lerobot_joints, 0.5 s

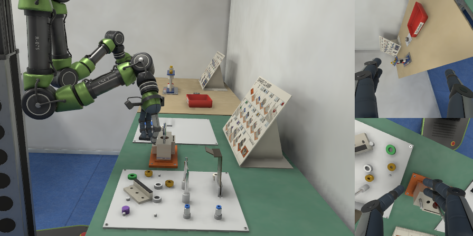R joints 1 -11 126 -39 -101 -115, 390 -292 915, 0 1 -100, -20 98 1, 38, tips 0 -28 145, 12 27 147, -12 27 146. L joints 35 -4 130 0 -106 0, 468 490 1026, 71 50 -50, -41 -28 -87, 126, tips 0 75 145, 12 -74 147, -12 -74 147. Torso joints 662. Base. Camera 188 -1301 1282, 27 92 -28, 96 -27 4
{"right_j1.pos": 0.8, "right_j2.pos": -10.7, "right_j3.pos": 125.7, "right_j4.pos": -39.3, "right_j5.pos": -101.5, "right_j6.pos": -115.1, "right_grip.pos": 30, "right_thumb_x.pos": 0.0, "right_thumb_y.pos": -28.2, "right_thumb_z.pos": 145.4, "right_index_x.pos": 11.5, "right_index_y.pos": 26.7, "right_index_z.pos": 146.6, "right_middle_x.pos": -11.5, "right_middle_y.pos": 26.9, "right_middle_z.pos": 146.4, "left_j1.pos": 34.9, "left_j2.pos": -3.8, "left_j3.pos": 129.9, "left_j4.pos": 0.0, "left_j5.pos": -105.8, "left_j6.pos": 0.0, "left_grip.pos": 100, "left_thumb_x.pos": 0.0, "left_thumb_y.pos": 75.2, "left_thumb_z.pos": 145.4, "left_index_x.pos": 11.5, "left_index_y.pos": -74.1, "left_index_z.pos": 146.5, "left_middle_x.pos": -11.5, "left_middle_y.pos": -74.1, "left_middle_z.pos": 146.5, "t1.pos": 661.8, "forward.pos": 0.0, "left.pos": 0.0, "turn_left.pos": 0.0}

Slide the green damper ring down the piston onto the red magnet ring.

{"right_j1.pos": 17.3, "right_j2.pos": -15.4, "right_j3.pos": 119.9, "right_j4.pos": -41.2, "right_j5.pos": -103.4, "right_j6.pos": -96.7, "right_grip.pos": 30, "right_thumb_x.pos": 0.0, "right_thumb_y.pos": -28.3, "right_thumb_z.pos": 145.3, "right_index_x.pos": 11.5, "right_index_y.pos": 27.2, "right_index_z.pos": 146.5, "right_middle_x.pos": -11.5, "right_middle_y.pos": 27.0, "right_middle_z.pos": 146.3, "left_j1.pos": 34.8, "left_j2.pos": -3.7, "left_j3.pos": 129.8, "left_j4.pos": -0.1, "left_j5.pos": -105.7, "left_j6.pos": 0.1, "left_grip.pos": 100, "left_thumb_x.pos": 0.0, "left_thumb_y.pos": 75.2, "left_thumb_z.pos": 145.4, "left_index_x.pos": 11.5, "left_index_y.pos": -74.1, "left_index_z.pos": 146.5, "left_middle_x.pos": -11.5, "left_middle_y.pos": -74.1, "left_middle_z.pos": 146.5, "t1.pos": 661.8, "forward.pos": 0.0, "left.pos": 0.0, "turn_left.pos": 0.0}
